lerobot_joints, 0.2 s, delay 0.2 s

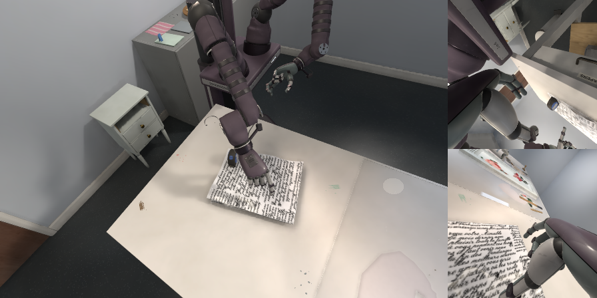R joints 53 19 12 100 -13 7 -12, 492 -661 1003, 9 -3 -100, 89 -45 9, 82, tips 17 -24 137, 15 110 140, 6 35 80, -9 32 70, -22 32 62. L joints -15 46 13 113 63 52 115, 362 -214 1031, 16 -98 -10, 92 11 38, 67, tips 15 -1 140, 24 -83 141, 6 -83 141, -9 -32 70, -22 -32 62. Torso joints 594. Camera 664 -994 1754, -40 42 -81, 83 54 -13
{"right_j1.pos": 53.4, "right_j2.pos": 19.1, "right_j3.pos": 12.0, "right_j4.pos": 100.3, "right_j5.pos": -13.0, "right_j6.pos": 7.4, "right_j7.pos": -12.4, "right_grip.pos": 72, "right_thumb_x.pos": 16.7, "right_thumb_y.pos": -24.5, "right_thumb_z.pos": 137.0, "right_index_x.pos": 15.4, "right_index_y.pos": 109.8, "right_index_z.pos": 140.3, "right_middle_x.pos": 6.3, "right_middle_y.pos": 34.9, "right_middle_z.pos": 80.1, "right_ring_x.pos": -8.9, "right_ring_y.pos": 32.1, "right_ring_z.pos": 70.1, "right_little_x.pos": -22.3, "right_little_y.pos": 31.7, "right_little_z.pos": 62.4, "left_j1.pos": -15.5, "left_j2.pos": 45.5, "left_j3.pos": 12.5, "left_j4.pos": 113.1, "left_j5.pos": 63.1, "left_j6.pos": 52.3, "left_j7.pos": 115.3, "left_grip.pos": 58, "left_thumb_x.pos": 14.9, "left_thumb_y.pos": -1.2, "left_thumb_z.pos": 139.6, "left_index_x.pos": 23.9, "left_index_y.pos": -82.7, "left_index_z.pos": 140.9, "left_middle_x.pos": 6.0, "left_middle_y.pos": -82.9, "left_middle_z.pos": 140.9, "left_ring_x.pos": -9.0, "left_ring_y.pos": -32.3, "left_ring_z.pos": 70.1, "left_little_x.pos": -22.0, "left_little_y.pos": -31.6, "left_little_z.pos": 62.4, "t1.pos": 594.3}

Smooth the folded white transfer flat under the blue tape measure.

{"right_j1.pos": 81.2, "right_j2.pos": 25.9, "right_j3.pos": 41.2, "right_j4.pos": 91.4, "right_j5.pos": -8.5, "right_j6.pos": 20.1, "right_j7.pos": -41.4, "right_grip.pos": 72, "right_thumb_x.pos": 16.3, "right_thumb_y.pos": -24.7, "right_thumb_z.pos": 136.9, "right_index_x.pos": 15.4, "right_index_y.pos": 110.6, "right_index_z.pos": 140.3, "right_middle_x.pos": 6.3, "right_middle_y.pos": 34.9, "right_middle_z.pos": 80.2, "right_ring_x.pos": -8.8, "right_ring_y.pos": 32.0, "right_ring_z.pos": 69.9, "right_little_x.pos": -22.2, "right_little_y.pos": 31.8, "right_little_z.pos": 62.3, "left_j1.pos": -15.4, "left_j2.pos": 45.5, "left_j3.pos": 12.5, "left_j4.pos": 113.1, "left_j5.pos": 63.1, "left_j6.pos": 52.3, "left_j7.pos": 115.3, "left_grip.pos": 58, "left_thumb_x.pos": 15.0, "left_thumb_y.pos": -0.9, "left_thumb_z.pos": 139.3, "left_index_x.pos": 23.8, "left_index_y.pos": -83.3, "left_index_z.pos": 140.8, "left_middle_x.pos": 6.0, "left_middle_y.pos": -82.9, "left_middle_z.pos": 140.8, "left_ring_x.pos": -8.9, "left_ring_y.pos": -32.3, "left_ring_z.pos": 70.2, "left_little_x.pos": -22.0, "left_little_y.pos": -32.2, "left_little_z.pos": 61.7, "t1.pos": 594.3}
